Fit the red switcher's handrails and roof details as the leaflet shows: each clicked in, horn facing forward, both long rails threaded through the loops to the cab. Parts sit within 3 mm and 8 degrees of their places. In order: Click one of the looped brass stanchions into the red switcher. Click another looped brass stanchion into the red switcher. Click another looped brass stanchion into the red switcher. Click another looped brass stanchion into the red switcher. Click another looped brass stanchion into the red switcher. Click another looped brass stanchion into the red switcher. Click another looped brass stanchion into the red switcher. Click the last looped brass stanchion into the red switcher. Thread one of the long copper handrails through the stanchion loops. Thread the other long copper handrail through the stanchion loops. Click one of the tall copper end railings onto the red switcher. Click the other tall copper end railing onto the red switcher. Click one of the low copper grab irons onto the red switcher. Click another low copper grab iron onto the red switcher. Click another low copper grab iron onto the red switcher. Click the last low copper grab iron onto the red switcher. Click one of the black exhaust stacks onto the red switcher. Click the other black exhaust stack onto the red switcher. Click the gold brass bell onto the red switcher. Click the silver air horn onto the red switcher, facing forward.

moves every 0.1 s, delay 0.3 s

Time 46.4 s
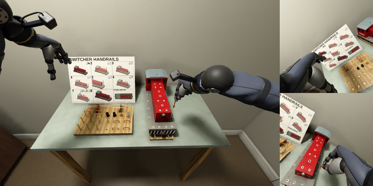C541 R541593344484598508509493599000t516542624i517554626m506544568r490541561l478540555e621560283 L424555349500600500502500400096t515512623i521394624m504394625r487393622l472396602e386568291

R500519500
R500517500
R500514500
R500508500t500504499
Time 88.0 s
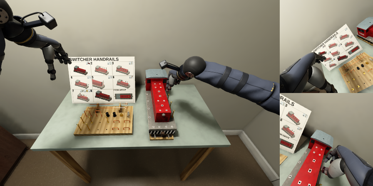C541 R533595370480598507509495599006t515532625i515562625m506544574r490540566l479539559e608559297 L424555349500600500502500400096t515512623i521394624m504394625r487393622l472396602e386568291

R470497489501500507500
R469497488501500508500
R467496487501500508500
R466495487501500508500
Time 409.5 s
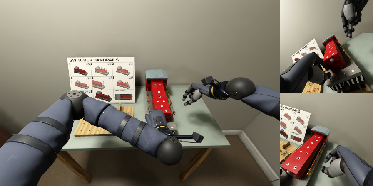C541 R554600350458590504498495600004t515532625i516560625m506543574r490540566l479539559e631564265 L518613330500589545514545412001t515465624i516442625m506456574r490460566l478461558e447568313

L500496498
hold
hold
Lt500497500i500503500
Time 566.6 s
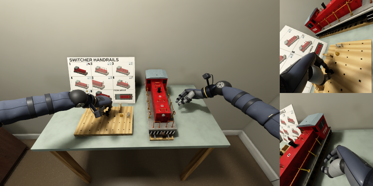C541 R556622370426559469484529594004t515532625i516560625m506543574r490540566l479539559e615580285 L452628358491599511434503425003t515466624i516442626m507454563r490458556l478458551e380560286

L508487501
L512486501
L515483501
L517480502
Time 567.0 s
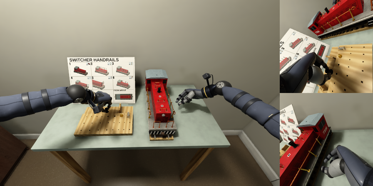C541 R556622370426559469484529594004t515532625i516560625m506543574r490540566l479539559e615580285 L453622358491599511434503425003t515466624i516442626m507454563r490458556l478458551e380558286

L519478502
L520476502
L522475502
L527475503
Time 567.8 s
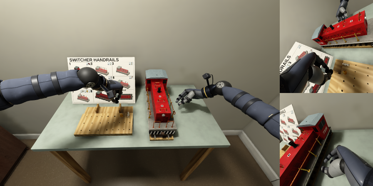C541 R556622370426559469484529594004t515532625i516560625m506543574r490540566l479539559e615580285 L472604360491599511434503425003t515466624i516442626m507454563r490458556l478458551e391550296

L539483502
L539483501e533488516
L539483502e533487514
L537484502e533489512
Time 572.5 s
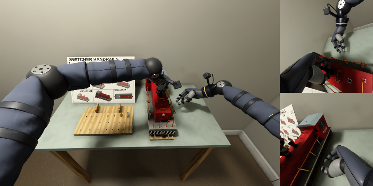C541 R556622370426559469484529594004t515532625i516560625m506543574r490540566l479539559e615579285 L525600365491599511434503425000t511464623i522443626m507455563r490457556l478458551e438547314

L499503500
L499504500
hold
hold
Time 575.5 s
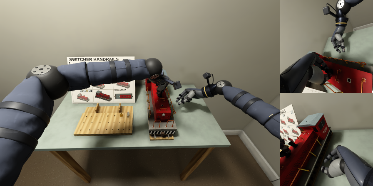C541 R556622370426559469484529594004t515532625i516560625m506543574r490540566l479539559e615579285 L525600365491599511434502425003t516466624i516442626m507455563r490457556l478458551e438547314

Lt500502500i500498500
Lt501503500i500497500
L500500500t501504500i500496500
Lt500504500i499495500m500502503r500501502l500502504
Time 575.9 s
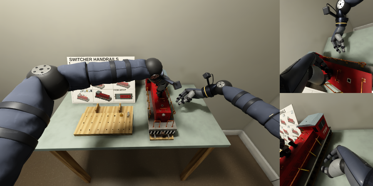C541 R556622370426559469484529594004t515532625i516560625m506543574r490540566l479539559e615579285 L525600365491599511434502425005t515468624i516441626m507455563r490457556l478458551e438547314

Lt499501500m500501504r500502506l500501503
Lt499500500m500500505r500501505l501502506
R499500500 L499500500m500500504l500500503
Lm500502505r500500502l500500503
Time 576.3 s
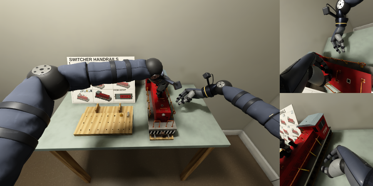C541 R556622370426559469484529594004t515532625i516560625m506543574r490540566l479539559e615579285 L526600365491599511434502425011t516472624i515435626m507456566r490459559l478460554e438547314

L499500500m499502504r500500502l500500502
Lm499501503
L500498500m500500502r500500502
R501500499 L500495500m500499502l500500501
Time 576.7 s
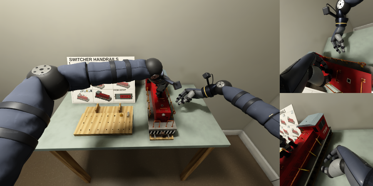C541 R556622370426559469484529594004t515532625i516560625m506543574r490540566l479539559e615579285 L525600365491599511434502425011t515472624i515434626m507457571r490459563l478460557e437547314

L500492500
L500490500r500501501
L500488500r500501501l501501501
L499488500
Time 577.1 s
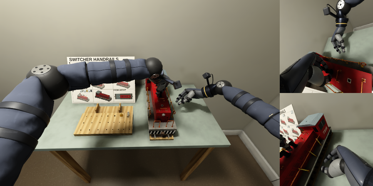C541 R556622370426559469484529594004t515532625i516560625m506543574r490540566l479539559e615579285 L525598365491599511434502425011t515472624i515434626m506457574r490459565l478460559e437546314

L499493500
hold
hold
L484495498e485494498
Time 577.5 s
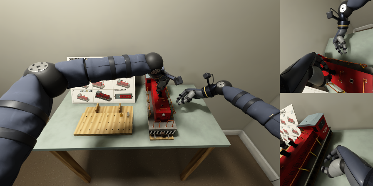C541 R556622370426559469484529594004t515532625i516560625m506543574r490540566l479539559e615579285 L525594365491599511434503425011t515472624i515434626m506457574r490460566l479461560e437544314

L468490496e469491496
L460489495e462493494
R498499500 L461494495e464497492
L464506495e467503492
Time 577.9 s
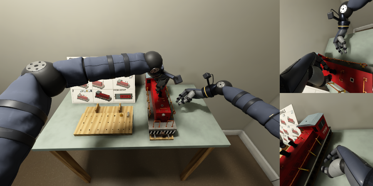C541 R556622370426559469484529594004t515532625i516560625m506543574r490540566l479539559e615580285 L518593364491599511434502425011t515472624i515434626m506457574r490460566l479461560e430543313

L468518494
L469523494
L467524494
L467524493
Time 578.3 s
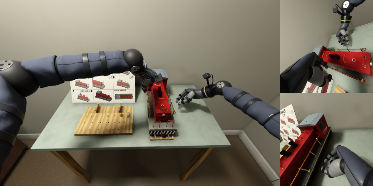C541 R556622370426559469484529594004t515532625i516560625m506543574r490540566l479539559e615579285 L505593363491599511434503425011t515472624i515434626m506457574r490460566l479461560e416544309

L468524493
L470526495e477510488
L472528497
L474531498
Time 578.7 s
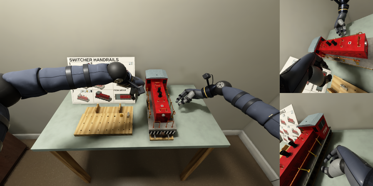C541 R556622370426559469484529594004t515532625i516560625m506543574r490540566l479539559e615580285 L489605359491599511434503425011t515472624i515434626m506457574r490460566l479461560e403550305

L476533498
L476533499
L477531500
L486524500
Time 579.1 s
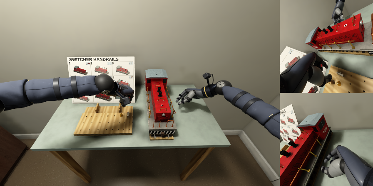C541 R556622370426559469484529594004t515532625i516560625m506543574r490540566l479539559e615579285 L478618358491599511434503425011t515472624i515434626m506457574r490460566l479461560e395556300

L496516499
L501512499
L501511500e503502502
L500510500
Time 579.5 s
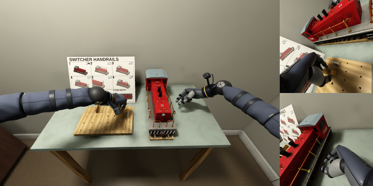C541 R556622370426559469484529594004t515532625i516560625m506543574r490540566l479539559e615579285 L472628358491599511434502425011t515472624i515434626m506457574r490460566l479461560e391561297

L500508501
L500506500
L500504500
hold
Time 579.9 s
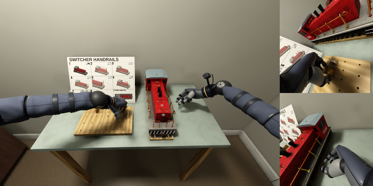C541 R556622370426559469484529594004t515532625i516560625m506543574r490540566l479539559e615580285 L472633358491599511434502425011t515472624i515434626m506457574r490460566l479461560e392563297

hold
hold
hold
hold
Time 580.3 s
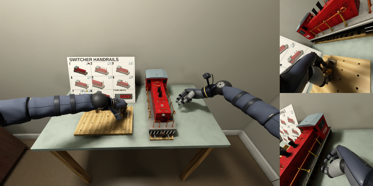C541 R556622370426559469484529594004t515532625i516560625m506543574r490540566l479539559e615580285 L472634358491599511434502425011t515472624i515434626m506457574r490460566l479461560e392564297

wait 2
L501500500
Lt500496500i501506500
Lt500495500
Li501507500
Lt500496500i501506500
Lt500498500i500504499
Lt501494498i501507497m500500498r500500498l500499498
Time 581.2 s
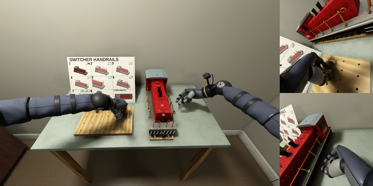C541 R556622370426559469484529594004t515532625i516560625m506543574r490540566l479539559e615580285 L472634358491599511434502425005t515468625i516440626m506457574r490460566l479461560e392564297

Lt501491497i501509496m500500497r500500497l500500497
Li501508497m500500497
Lt500490497i501509497m500500497r500500497l501500497
Lm500500497r500500497
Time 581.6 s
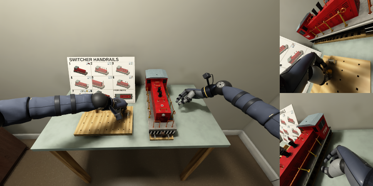C541 R556622370426559469484529594004t515532625i516560625m506543574r490540566l479539559e615580285 L472634358491599511434502425003t515467624i516442625m506457571r490460563l479461557e392564297

Lt500492498i501508498m500500497r500500497l501499498
Lt501495499i501505499m500500497r500500497l500500498
Lr499499498l500499499
Lr499498499
Lr500499501
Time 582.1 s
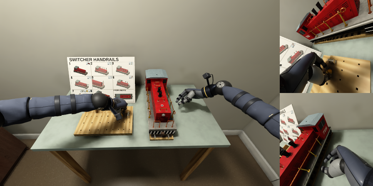C541 R556622370426559469484529594004t515532625i516560625m506543574r490540566l479539559e615580285 L472634358491599511434502425003t515467624i516441626m506456568r491460560l479460554e392564297

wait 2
L500499500m500500501l500500501
L500498500
L500497500
L500495500
L500493500
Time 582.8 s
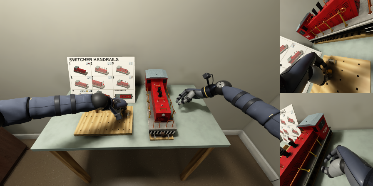C541 R556622370426559469484529594004t515532625i516560625m506543574r490540566l479539559e615580285 L472634358491599511434502425004t515468624i516441626m506456568r490459560l479459555e392564297

L500492500
L500491500
L500489500
L500486500
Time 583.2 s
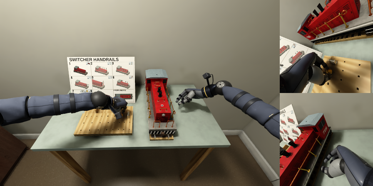C541 R556622370426559469484529594004t515532625i516560625m506543574r490540566l479539559e615580285 L472631358491599511434503425004t515468624i516441626m506456568r490459560l479459555e392562297

L501483500
L503483499
L506485498
L509483498
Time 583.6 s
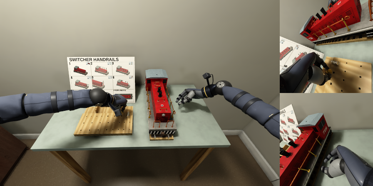C541 R556622370426559469484529594004t515532625i516560625m506543574r490540566l479539559e615580285 L472626358491599511434503425004t515468624i516441626m506456568r490459560l479459555e391560297

L511479497
Re500499500 L512476496e506485505
L514472496
L516470496
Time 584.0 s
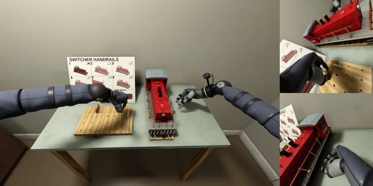C541 R556622370426559469484529594004t515532625i516560625m506543574r490540566l479539559e615580285 L475619358491599511434503425004t515468624i516441626m506456568r490459560l479459555e393556298

L519470495
L525472494
L532475493
L535477492e526484513
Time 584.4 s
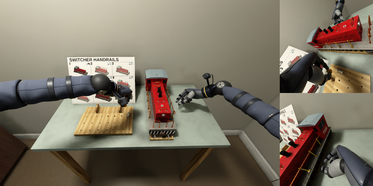C541 R556622370426559469484529594004t515532625i516560625m506543574r490540566l479539559e615580285 L482606356491599511434503425004t515468624i516441626m506456568r490459560l479459555e397550301

L535477491e528483512
L534477491e529484511
L534479491
L535488493
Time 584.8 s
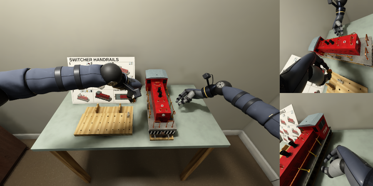C541 R556622370426559469484529594004t515532625i516560625m506543574r490540566l479539559e615580285 L495597353491599511434502425004t515468624i516441626m506456568r490459560l479459555e407544306

L535499493
L534506494
L531509495e529501507
L526510496
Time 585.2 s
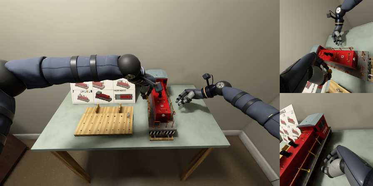C541 R556623370426559469484529594004t515532625i516560625m506543574r490540566l479539559e615580285 L512591349491599511434502425004t515468624i516441626m506456568r490459560l479459555e420540310

L521510498
L514510500
L508509502
L503507501
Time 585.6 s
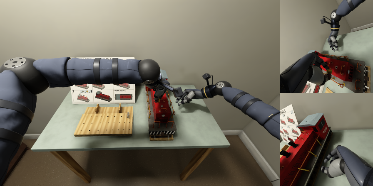C541 R556623370426559469484529594004t515532625i516560625m506543574r490540566l479539559e615580285 L523595347491599511434502425004t515468624i516441626m506456568r490459560l479459555e431542313

L500505501
hold
hold
hold
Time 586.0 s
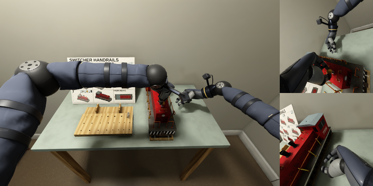C541 R556623370426559469484529594004t515532625i516560625m506543574r490540566l479539559e615580285 L526598348491599511434502425004t515468624i516441626m506456568r490459560l479459555e434544313

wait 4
L500501499t502494499i500505499
L500503499
L500504500
L500503500
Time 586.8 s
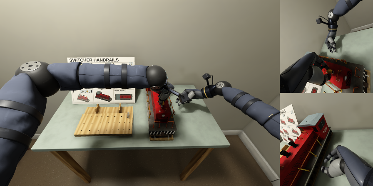C541 R556623370426559469484529594004t515532625i516560625m506543574r490540566l479539559e615580285 L526598348491599511434503425004t515467624i516441626m506456568r490459560l479459555e433544313

L500502500
L500502500
L500502500
L500502500
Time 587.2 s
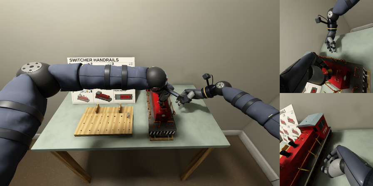C541 R556623370426559469484529594004t515532625i516560625m506543574r490540566l479539559e615580285 L526600348491599511434502425003t517467625i515441626m506456568r490459560l479459555e434545313

L500502500t499495498i501506498
L500502500
hold
Lt500494498i501506498l500500499
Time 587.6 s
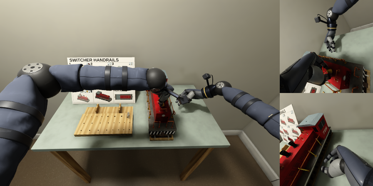C541 R556623370426559469484529594004t515532625i516560625m506543574r490540566l479539559e615580285 L526601348491599511434502425003t516467625i516441626m506456568r490459560l479459555e434546313

Lm500500499
Lr499499499
hold
hold
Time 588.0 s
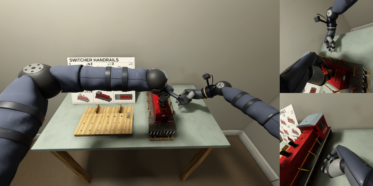C541 R556623370426559469484529594004t515532625i516560625m506543574r490540566l479539559e615580285 L526601348491599511434502425003t516467624i516441626m506456568r490459560l479459554e434546314

hold
Lt501490497i502510497m500499499r500500499l500500499
L500501500t501489497i502511497m500499498r500499498l500499498
L500502500m500500497r500499497
L500502499i501511496m500500497l500499498
L500503499
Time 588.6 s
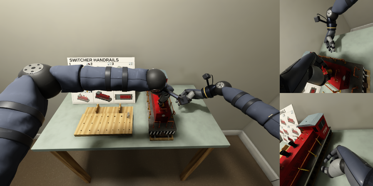C541 R556623370426559469484529594004t515532625i516560625m506543574r490540566l479539559e615580285 L526601348491599511434502425003t516467624i516442626m506456566r490458559l478459553e434546314

L500504499t501488497
L500504500t501487496i502513495
L500504500t501485496i502514495
Lt502484495i503516494
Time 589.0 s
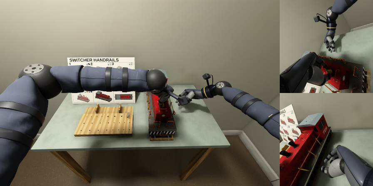C541 R556623370426559469484529594004t515532625i516560625m506543574r490540566l479539559e615580285 L526602348491599511434503425003t515467624i516442626m507455563r490457556l478458551e434546314

hold
L499505500
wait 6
L500503500t502486496i502514495
L500502500t502487496i502512496
L500501500t501488496
Lt501489497i501511497
L500500500t501490497i501510497
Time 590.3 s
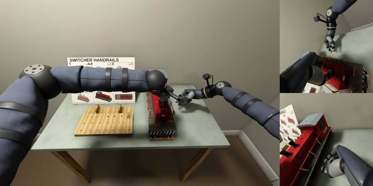C541 R556623370426559469484529594004t515532625i516560625m506543574r490540566l479539559e615580285 L526602348491599511434503425003t515467624i516442626m507455563r490457556l478458551e434546314

hold
L499500500
hold
hold
Lt501491498
Li501509497
hold
hold
L500500500
hold
hold
L500499500
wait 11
L500498500
hold
hold
hold
L500499499t500488496i502511496
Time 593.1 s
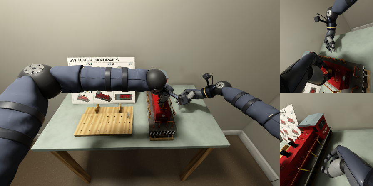C541 R556623370426559469484529594004t515532625i516560625m506543574r490540566l479539559e615580285 L526601348491599511434503425003t515467624i516442626m507455563r490457556l478458551e434546313

L500500499t500491497i501509497
Lt500497499i500503499
Lt500501500i500499500
Lt501502500i500498500
Lt501503500i500497500
Lt500504500i499496500
Lt500503500i499496500m500500501
Lt499501500m500502504r500502504l500500503
Lm500501507r500501504l501502505
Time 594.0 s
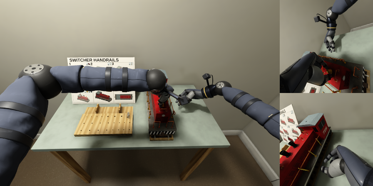C541 R556623370426559469484529594004t515532625i516560625m506543574r490540566l479539559e615580285 L526601348491599511434503425007t516470625i516439626m507455563r490457556l478458551e434546314

Lt499499500m500500505r500503505l501503504
Lt500499500m500500503r500501506l501502504
L500498500m500500502l500501504
L499496500m500500502l500500503
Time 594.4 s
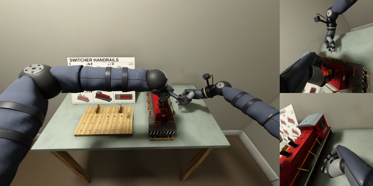C541 R556623370426559469484529594004t515532625i516560625m506543574r490540566l479539559e615580285 L526601348491599511434502425010t515472625i515435626m507457568r490459560l478459555e434546314

L499493500m500500502
L500491500m500500502r500500501e500492499
L500489500m499500502e501491499
L499490499m499500502e500493499
